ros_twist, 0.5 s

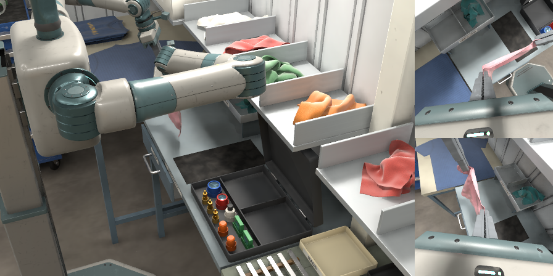R 460 239 268, 29 55 -79, 88 -47 0, 2. L 460 432 272, 28 -13 -95, -42 -91 0, 3. Base. Camera 7 -1286 1191, 28 77 -58, 94 -35 -2

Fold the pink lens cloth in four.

right_twist: {linear: {x: 0.000, y: 0.001, z: 0.002}, angular: {x: 0.00, y: 0.00, z: 0.00}}
right_gripper: {position: 0.000}
left_twist: {linear: {x: 0.000, y: 0.000, z: 0.001}, angular: {x: 0.00, y: 0.00, z: 0.00}}
left_gripper: {position: 0.000}
cmd_vel: {linear: {x: 0.000, y: 0.000}, angular: {z: 0.000}}
